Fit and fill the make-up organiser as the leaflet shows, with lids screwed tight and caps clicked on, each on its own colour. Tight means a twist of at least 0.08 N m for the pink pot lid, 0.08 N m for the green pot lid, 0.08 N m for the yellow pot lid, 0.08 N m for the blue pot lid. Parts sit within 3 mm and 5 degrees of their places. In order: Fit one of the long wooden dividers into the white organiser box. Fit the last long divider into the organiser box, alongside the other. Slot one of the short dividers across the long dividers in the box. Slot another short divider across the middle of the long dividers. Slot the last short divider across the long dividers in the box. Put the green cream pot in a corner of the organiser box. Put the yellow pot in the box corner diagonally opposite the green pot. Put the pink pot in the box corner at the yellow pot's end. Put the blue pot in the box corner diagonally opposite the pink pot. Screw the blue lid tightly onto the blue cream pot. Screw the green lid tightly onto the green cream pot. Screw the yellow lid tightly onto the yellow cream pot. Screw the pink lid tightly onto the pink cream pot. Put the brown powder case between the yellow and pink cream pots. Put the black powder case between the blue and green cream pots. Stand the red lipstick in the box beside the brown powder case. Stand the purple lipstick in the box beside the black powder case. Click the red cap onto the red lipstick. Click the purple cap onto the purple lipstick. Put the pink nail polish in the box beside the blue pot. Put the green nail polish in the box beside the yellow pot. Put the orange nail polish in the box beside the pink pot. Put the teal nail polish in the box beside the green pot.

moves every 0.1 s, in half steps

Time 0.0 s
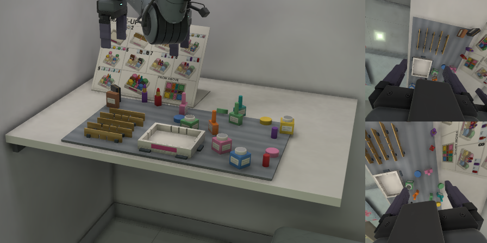C524 R502634699500600500533500595094e560547740 L453616656500600500533500595094e493581577

hold
hold
Le486498496
Le478496496
Le478496496
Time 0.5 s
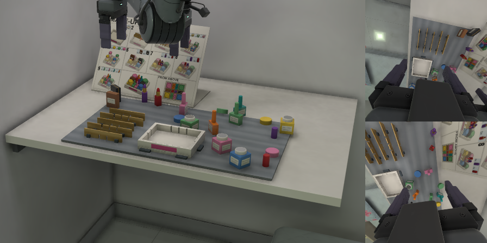C524 R502634699500600500533500595094e560547740 L453616656500600500533500595094e491580577

Le477494499
Le479494500
hold
hold
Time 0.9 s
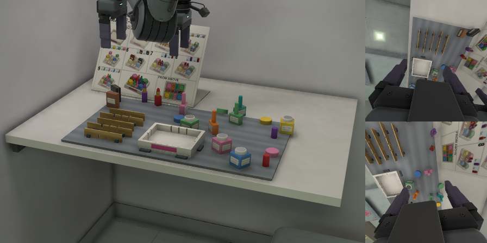C524 R502634699500600500533500594094e560547740 L453616656500600500533500595094e487579577

hold
B500500498
B499501492
B499503481
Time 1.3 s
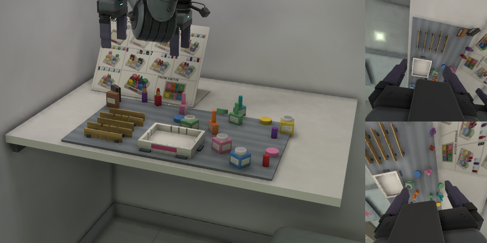C524 R503634699500600500534500594094e562547740 L453616657500600500534500594094e486579577

B498504469
B497505458
B497507449
B496508441
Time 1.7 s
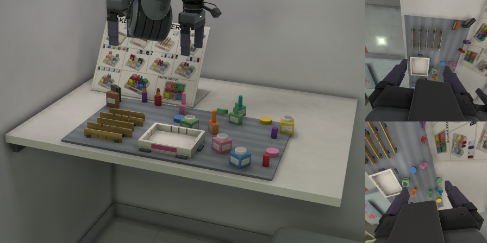C524 R512634701500600500543500590094e578547734 L459616663500600500543500590094e483579581

B496509434
B496510429
B495510425
B495510423
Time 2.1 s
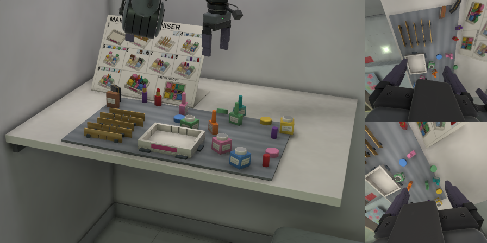C524 R534634699500600500563500578094e604547718 L474616675500600500563500578094e479579589

B495510422
B496510424
B496510428
B496509433
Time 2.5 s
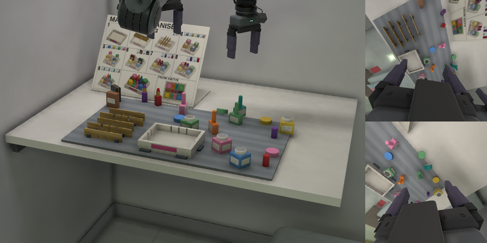C524 R554634694500600500577500563094e627547695 L490616682500600500577500563094e476579598

B496508439
B496507447
B497506456
B498504466
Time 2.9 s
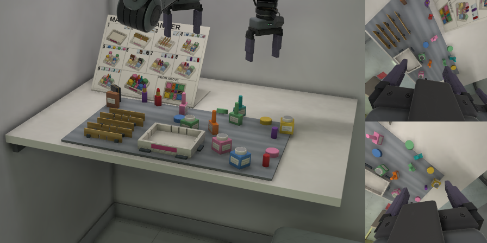C524 R570634685500600500588500547094e641547676 L505616686500600500588500547094e476579605

B499503477
B499502488
hold
B500500499
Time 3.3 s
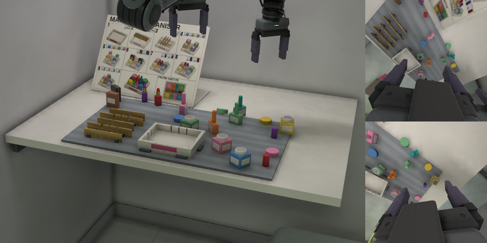C524 R574634683500600500590500543094e644547670 L508616687500600500590500543094e476579607

B500500498
B500500496
B499501494
B499501492
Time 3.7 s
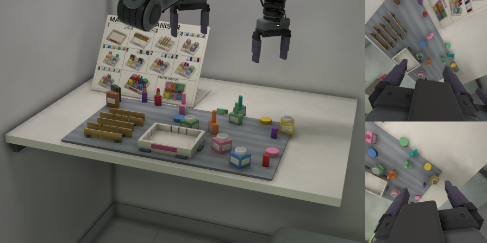C524 R574634682500600500591500542094e645547669 L509616687500600500591500542094e476579608

B499501490
B500501489
B500502489
B499502488
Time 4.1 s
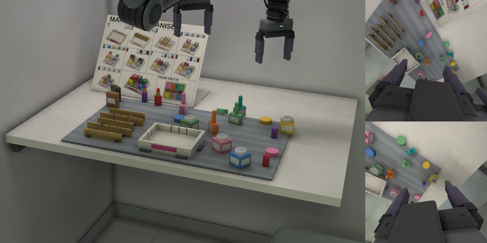C524 R577634680500600500592500539094e647547665 L512616687500600500592500539094e476579609

B499502487
B499502485
B499502484
B499502484
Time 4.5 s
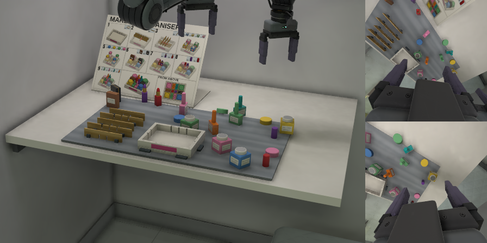C524 R580634678500600500594500535094e649547659 L516616687500600500594500535094e476579611

B499502484
B499502483
B498502483
B498502483
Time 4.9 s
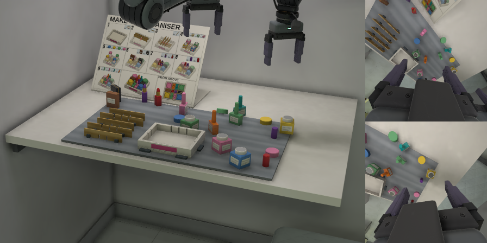C524 R584634674500600500595500530094e652547652 L520616687500600500595500530094e477579613

B499502483
B499502482
B499502482
B499503483
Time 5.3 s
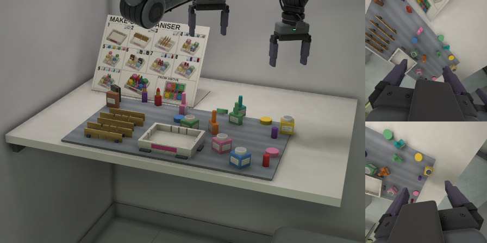C524 R587634671500600500597500526094e654547645 L524616687500600500597500526094e477579615

B499503484
B499502485
B499501485
B499502486
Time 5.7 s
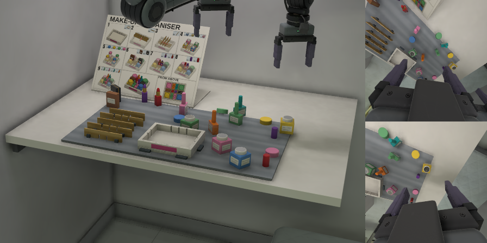C524 R590634668500600500598500521094e656547638 L528616687500600500598500521094e478579617

B499502487
B499502488
B499501489
B499501490
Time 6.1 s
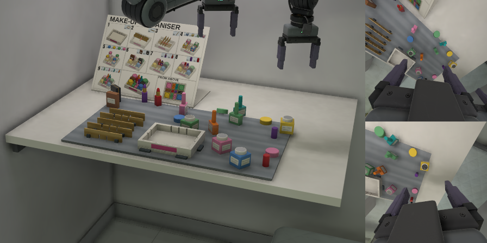C524 R593634664500600500599500517094e657547633 L531616686500600500599500517094e478579619

B500501492
B500501493
B500501495
B499500496
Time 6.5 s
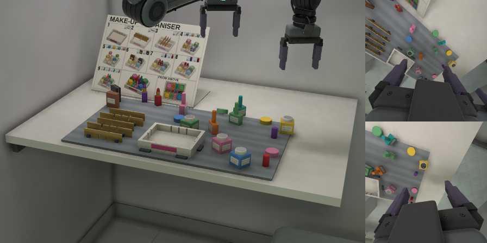C524 R594634663500600500599500515094e658547630 L533616686500600500599500515094e478579620

hold
hold
hold
hold
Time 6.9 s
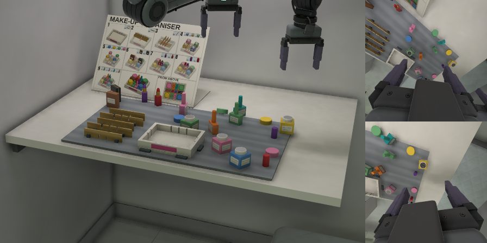C524 R595634663500600500599500514094e658547629 L534616686500600500599500514094e479579620

hold
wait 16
R500508500e500508500 L500508500e500508500
R500522500e500522500 L500522500e500522500
R499536498e500536500 L500536500e500536500
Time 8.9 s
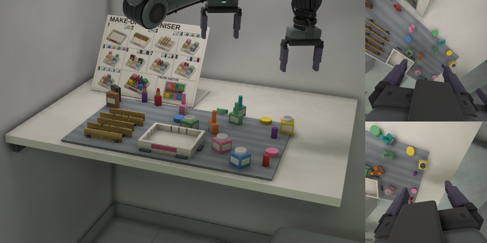C524 R595636663500600500599500514094e658549629 L534619686500600500599500514094e479581619

R500546500e499542498 L500546500e501542498
R500550500e499544498 L500550500e501542496
R500548500e499544498 L500548500e501542498
R500542500e500542500 L500542500e500542500
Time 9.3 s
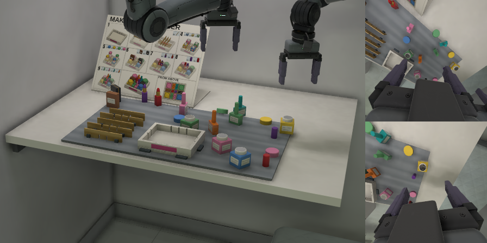C524 R595646662500600500599500514094e658559629 L534628686500600500599500514094e479591619

R500542500e500542500 L500542500e500542500
R500540500e500542500 L500540500e500542500
R500540500e500542500 L500540500e500542500
R500540500e500540500 L500540500e500542500
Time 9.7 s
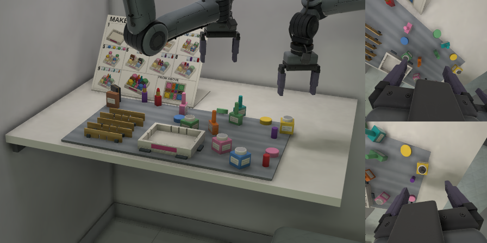C524 R595656662500600500599500514094e658568629 L534638686500600500599500514094e479600619

R500540500e500540500 L500540500e500540500
R500536500e501538502 L500536500e499540502
R500526500e501534504 L500526500e497538505
L500512500
